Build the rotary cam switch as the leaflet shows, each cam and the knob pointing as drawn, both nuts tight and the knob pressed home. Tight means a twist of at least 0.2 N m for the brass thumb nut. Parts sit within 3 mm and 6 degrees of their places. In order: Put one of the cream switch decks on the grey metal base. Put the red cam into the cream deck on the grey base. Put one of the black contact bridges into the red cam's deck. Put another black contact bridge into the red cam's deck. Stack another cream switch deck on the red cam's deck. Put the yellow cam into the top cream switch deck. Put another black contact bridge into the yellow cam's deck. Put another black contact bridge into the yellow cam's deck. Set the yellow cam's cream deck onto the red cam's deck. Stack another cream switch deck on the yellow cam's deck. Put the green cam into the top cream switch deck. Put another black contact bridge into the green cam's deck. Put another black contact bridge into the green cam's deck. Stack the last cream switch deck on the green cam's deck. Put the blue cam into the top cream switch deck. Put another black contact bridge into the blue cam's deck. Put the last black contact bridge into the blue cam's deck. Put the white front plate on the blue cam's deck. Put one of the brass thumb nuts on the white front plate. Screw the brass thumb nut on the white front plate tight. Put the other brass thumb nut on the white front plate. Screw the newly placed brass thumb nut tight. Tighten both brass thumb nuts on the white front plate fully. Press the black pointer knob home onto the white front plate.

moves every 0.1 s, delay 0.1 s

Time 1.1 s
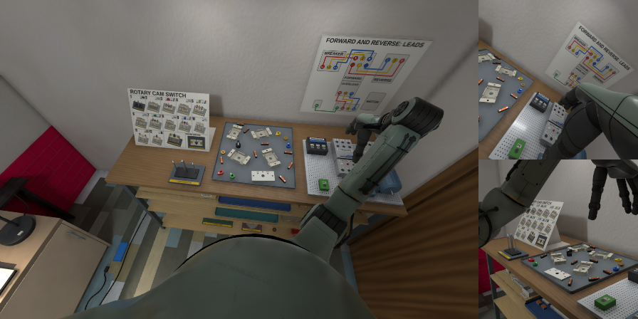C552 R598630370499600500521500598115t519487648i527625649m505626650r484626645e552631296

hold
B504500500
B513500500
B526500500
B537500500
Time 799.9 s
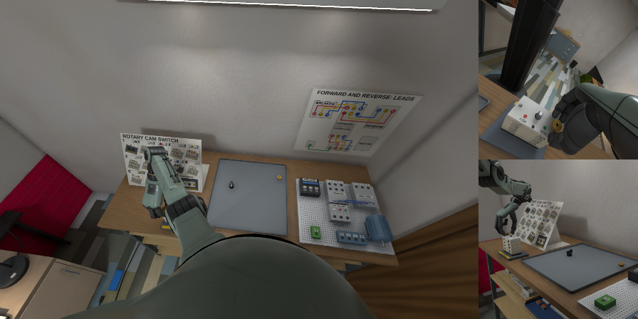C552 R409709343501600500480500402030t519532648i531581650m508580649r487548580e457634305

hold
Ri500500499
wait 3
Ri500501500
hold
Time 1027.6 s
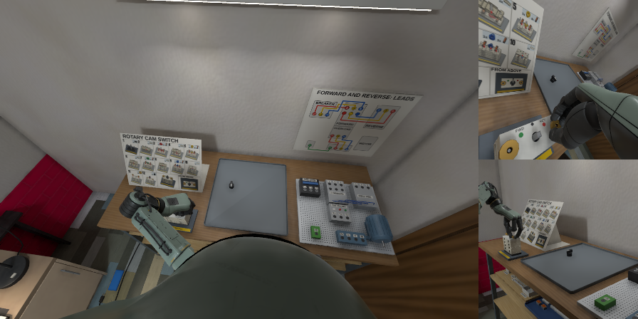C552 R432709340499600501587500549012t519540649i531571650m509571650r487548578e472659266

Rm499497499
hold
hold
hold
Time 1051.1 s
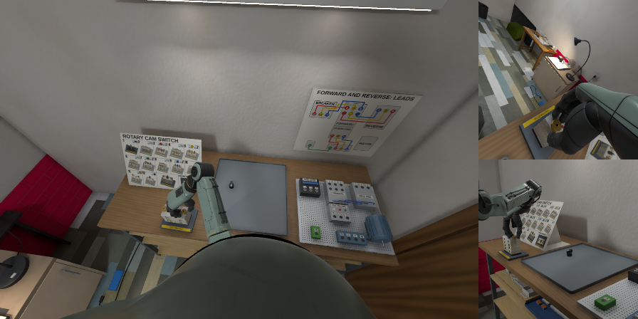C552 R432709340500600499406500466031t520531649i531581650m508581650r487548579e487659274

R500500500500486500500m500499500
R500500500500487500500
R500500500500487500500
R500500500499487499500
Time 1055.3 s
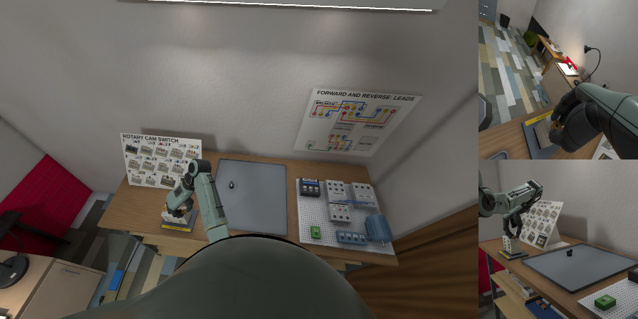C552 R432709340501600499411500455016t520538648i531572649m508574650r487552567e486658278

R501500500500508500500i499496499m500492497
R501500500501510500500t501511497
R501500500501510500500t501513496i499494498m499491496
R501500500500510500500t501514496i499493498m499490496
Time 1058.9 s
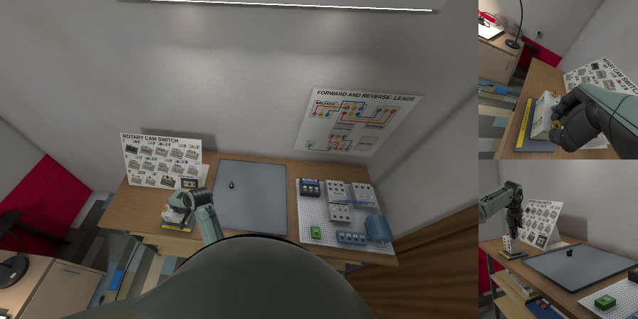C552 R432709340499600499416500554016t520538648i531572650m508574650r487552567e495664250

R501500499500503500500
R501500499500507500500
R500500499500509500500
R500500499500509499500
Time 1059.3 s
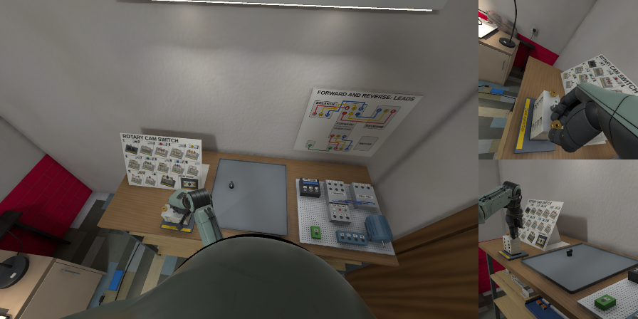C552 R432709340499600499420500560016t520538648i531572650m508574650r487552567e496664248

R501500499500510499500
R500501499500510500500
R500501499500510500500
R501500499500510500500
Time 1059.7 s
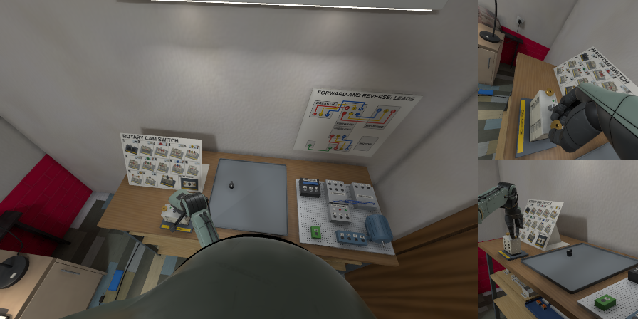C552 R432709340499600499430500571016t520538648i531572650m508574650r487552567e496664246

R501500499500509500500
R500500499500507500500
R500500499500504500500
hold
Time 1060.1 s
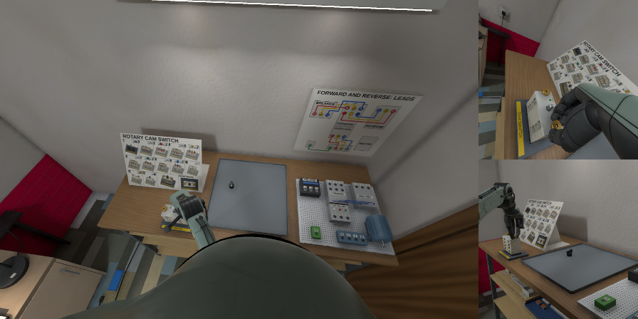C552 R432709340499600499439500579016t520538648i531572650m508574650r487552567e497664245

hold
R500500499500503499500
R500500499500507499500
R500500499500509500500
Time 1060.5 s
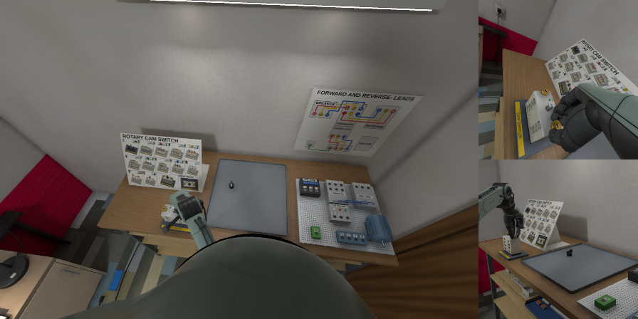C552 R432709340499600499442500582016t520538648i531572650m508574650r487552567e497664245

R501500499500509500500
R500501499500510500500i498493497
R500501499500510500500
R500500499499510500500
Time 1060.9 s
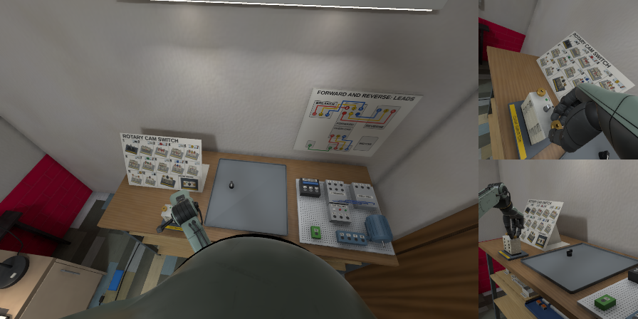C552 R432709340499600500457500590016t520538648i531572649m508574650r487552567e498664244

R500500499499510500500
R500500499500509500500
R501500499500507500500
R501500499500504500500
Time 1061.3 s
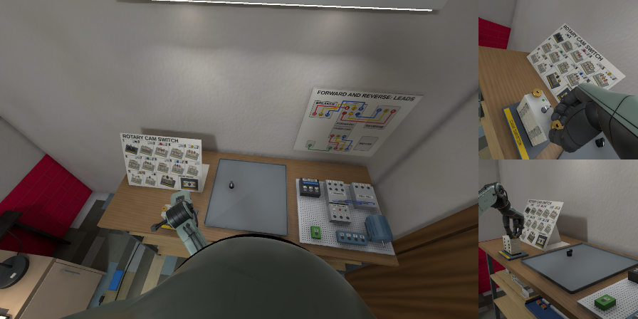C552 R432709340499600499468500595016t520538648i530572649m508574650r487552567e497664244

hold
hold
R500500499500504500500
R500500499500507500500
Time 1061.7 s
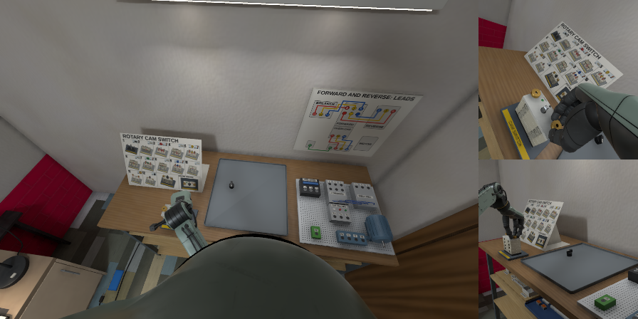C552 R432709340499600500471500596016t520538648i530572649m508574650r487552567e497664244

R500500499500508500500
R500500499500509500500
R500500499499510499500
R500500499499510499500
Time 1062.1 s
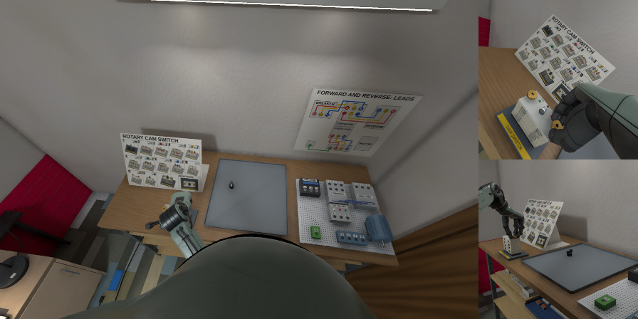C552 R432709340499600500486500599016t520538648i530572649m508574650r487552567e496664246

R500500499500510500500m500489495
R500500499500510500500
R500500499500509500500
R500500499500508500500
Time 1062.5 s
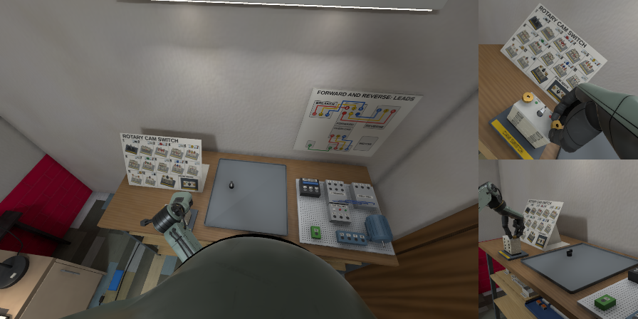C552 R432709340499600500499500600016t520538648i530572649m508574650r487552567e495664247

hold
hold
hold
R500500499500503500500
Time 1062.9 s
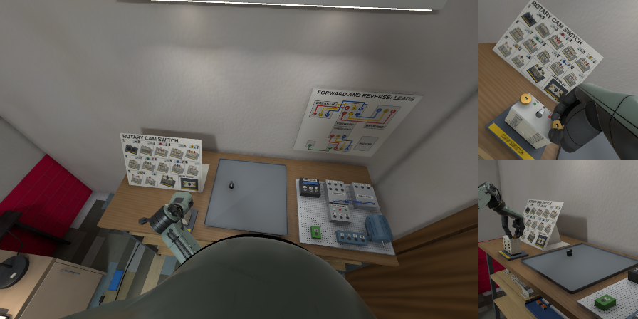C552 R432709340499600500505500600016t521538648i530572649m508574650r487552567e494664248

R500500499500507500500
R500500499499509500500
R500500499499509500500
R499500499500510500500
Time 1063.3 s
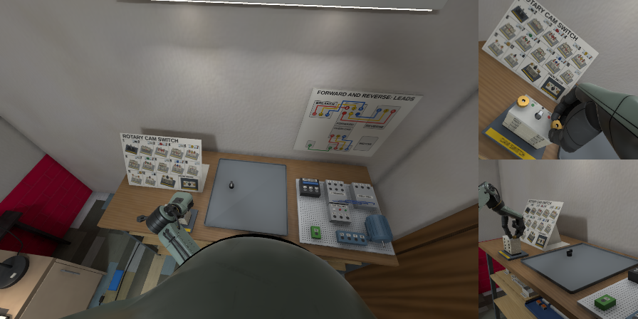C552 R432709340498600500515500599016t521538648i530572649m508574650r487552567e493664249

R499500499500510500500
R499500499499510500500
R499500499499510500500
R499500499500509499500
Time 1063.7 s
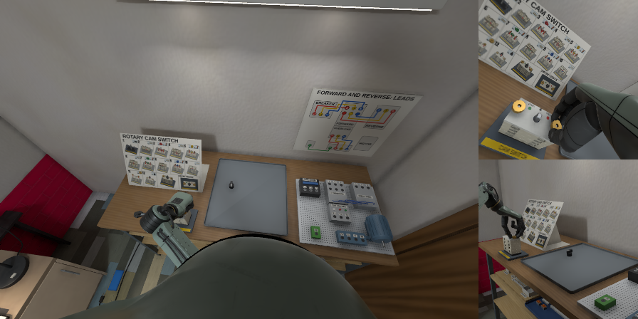C552 R432709340498600500531500595016t521538648i530572649m508574650r487552567e490664251

R499500499500507499500
R500500499500504500500
hold
hold
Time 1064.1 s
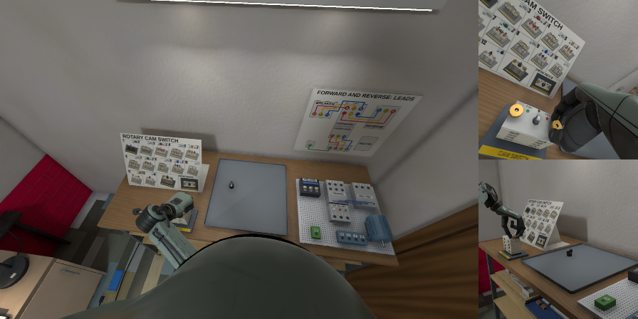C552 R432709340499600501539500592016t521538648i530572649m508574650r487552567e487663253

R499500499499503500500
R499500499499507500500t500513496i499494498
R499500499500509500500
R499500499500509500500
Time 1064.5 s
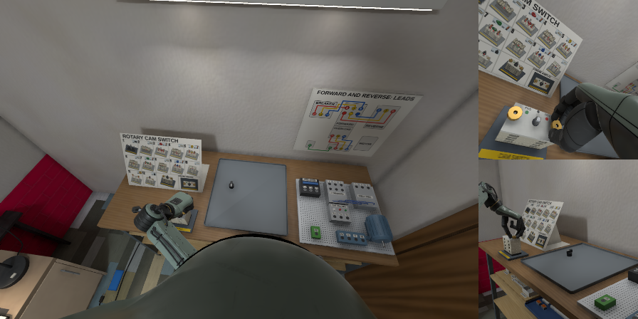C552 R432709340499600500545500589016t520538648i530572649m508574650r487552567e486663254

R499500499500509500500
R499500499499510500500
R499500499499510500500
R499500499500510500500
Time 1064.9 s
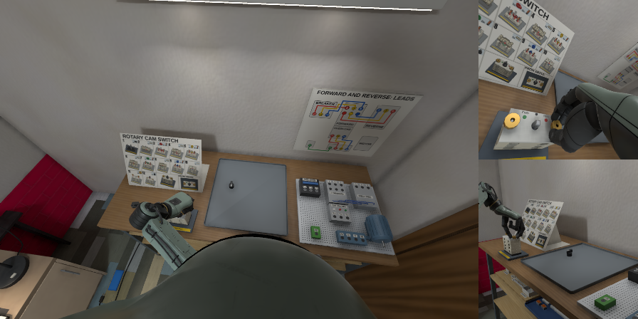C552 R432709340499600501558500582016t519538648i531572649m508575650r487552567e483662256

R499500499500509500500
R499500499499508500500
hold
hold
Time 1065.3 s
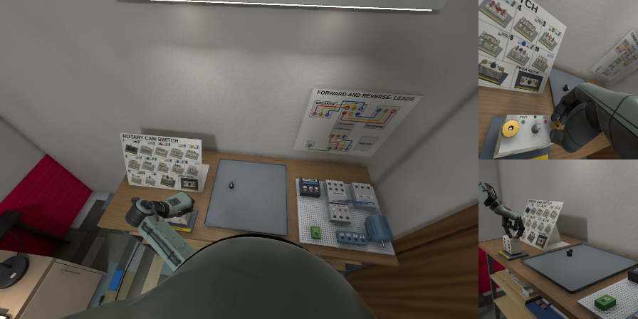C552 R432709340499600501568500574016t518539647i531571649m508575650r487552567e479661259

R500500499500504500500t504513497
R500500499500509500500
R499500499500511500500
R499500499499512500500
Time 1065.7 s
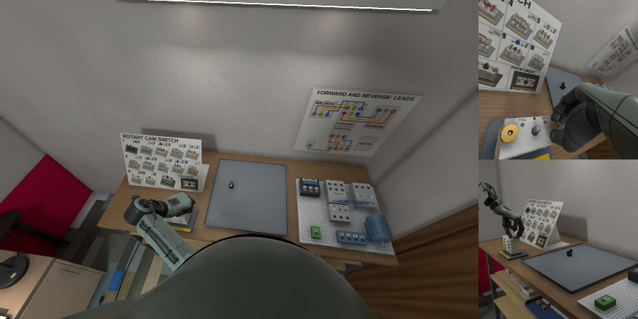C552 R432709340499600501574500567015t517539648i531571649m508575650r487552567e478661261

R500500500499512500500t506513497m499488495
R500500500500512500500
R500500499500511500500
R500500499499510500500t508513496
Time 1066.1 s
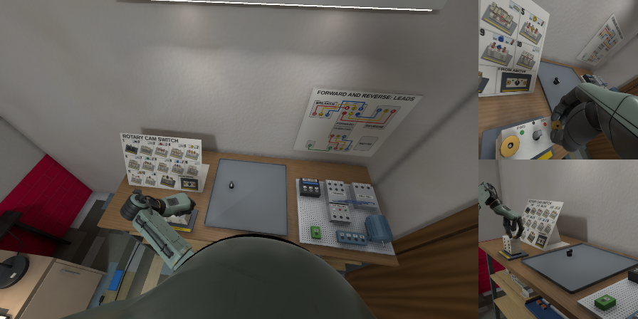C552 R432709340499600502585500552015t516539648i531571649m508575650r487552567e473659265

R500500499499506500500
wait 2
Rt505507498i499498499m500494497
Rt500500501i500499500m500499500
Rt500499500i500501500m500501500
hold
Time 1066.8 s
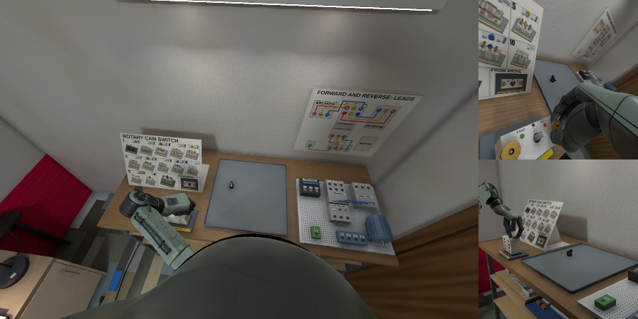C552 R432709340499600501588500548019t516537648i532572649m508577650r487552567e472658266

Rt500499500i500501500m500500499
Rt500499500i500501500m500501500
Rt500496500i499504500m500504500
Ri499505500m500504500
hold
Rm500500499
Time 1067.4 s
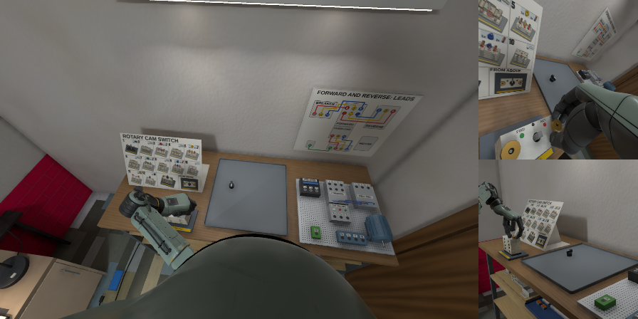C552 R432709340499600501588500547026t516534648i531577649m508581650r487552567e472658266

Rt501499500m500499500r500499502
Rt502499500i500501500r500498506
Rt503499501i500502501
Rr500499506
Rr500499506
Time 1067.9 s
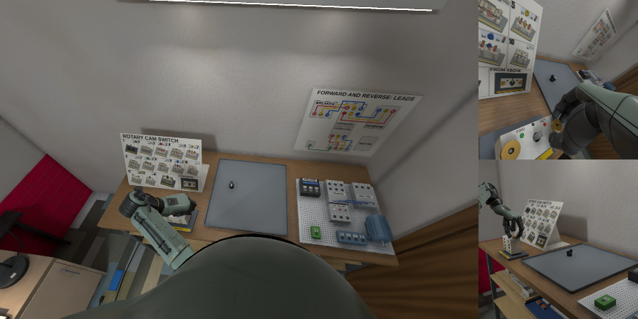C552 R432709340499600501588500547028t517532648i531579649m508580650r487550572e472658266

R500500500500497500500t501499500r500499506
R501499499500492500500r500499504
R501499499500488500500r500499502
R501499499500486500500
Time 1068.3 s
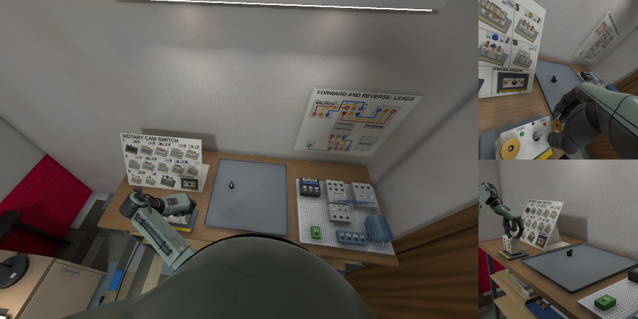C552 R432709340499600501585500552030t519532649i531580650m508580650r487549578e473659265

R501500499500485500500r500500501
R500500500501485500500
R500500500501484500500
R500500499500483500500
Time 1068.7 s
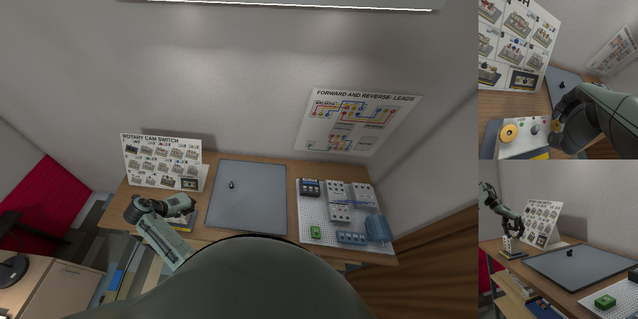C552 R432709340499600501571500570030t519531649i531580650m508580650r487549580e478661260

R500500499500483501500
R501500499500482501500
R501500500500482500500
R500500500501483500500
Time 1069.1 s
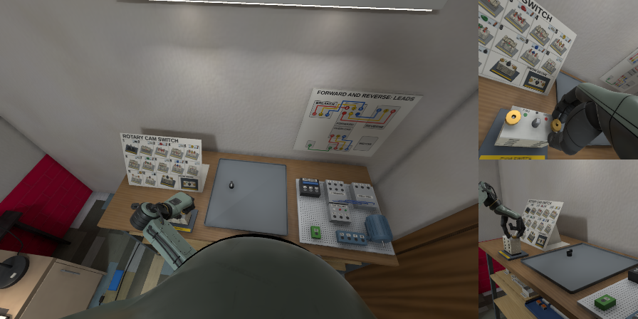C552 R432709340499600500550501587030t519531649i531580650m508580650r487549580e485663255

R500500500501483500500
R501500500500484501500
R501501499500484501500
R500500499500485500500
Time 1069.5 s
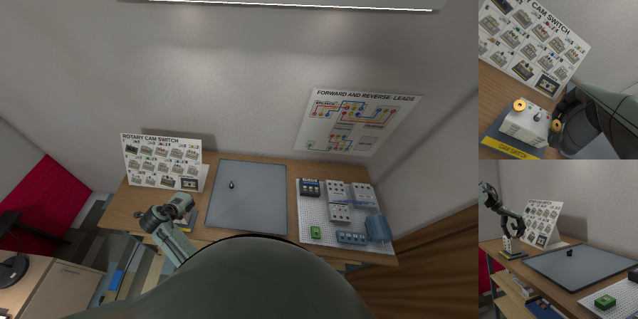C552 R432709340499600500525500597030t519531649i531580650m508580650r487549580e490664251

R501500500500486500500
R500500500500487501500i500501500
R500501500500491501500
R500500500501496500500
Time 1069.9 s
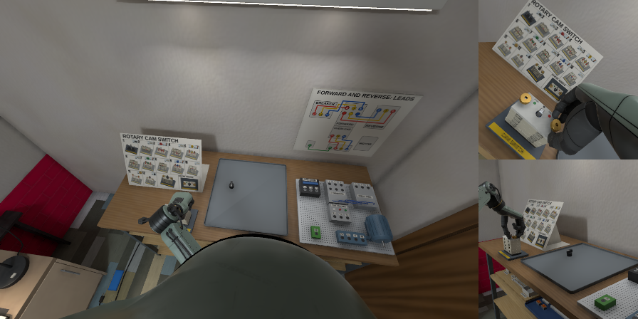C552 R432709340499600499503501600030t519531649i531580650m508580650r487549580e494664248

hold
hold
hold
Rt500502500i500499500m500499500
Rt501506499i500496499m500497499r500500499
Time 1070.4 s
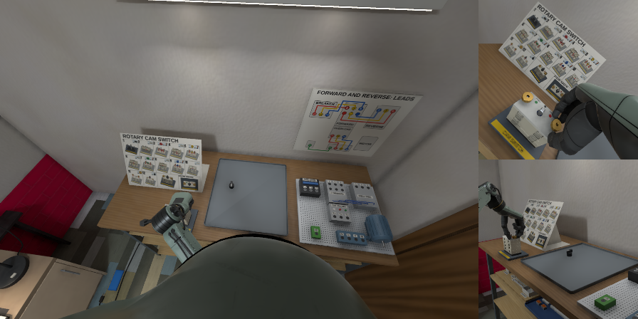C552 R432709340499600500500500600030t519531649i531581650m508580650r487549580e495664247

Rt500503500i500496500m500497500r500499500
Rt500504500i500495500m500495500
Ri500496500
Rt500503500i500495500m500501500
